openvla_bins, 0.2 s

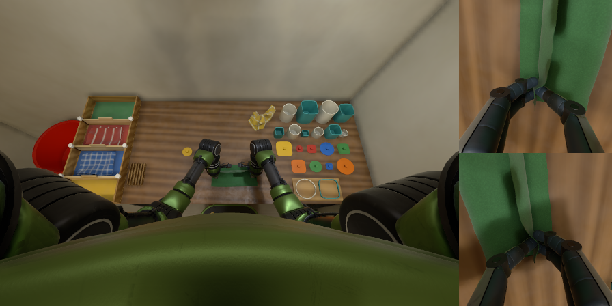R 116 89 994, -7 19 98, 1 -98 19, 0, tips 0 -6 146, 12 5 148, -12 6 148. L -67 92 994, 7 20 98, 0 98 -20, 0, tips 0 7 146, 12 -4 148, -12 -6 148. Base. Head 0 69. Camera 986, 0 -36 -93

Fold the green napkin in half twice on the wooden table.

128 126 128 128 128 128 0 128 124 129 128 132 129 128 132 128 128 125 129 128 128 128 1 128 132 129 128 124 129 128 124 129 128 128 128 128 128
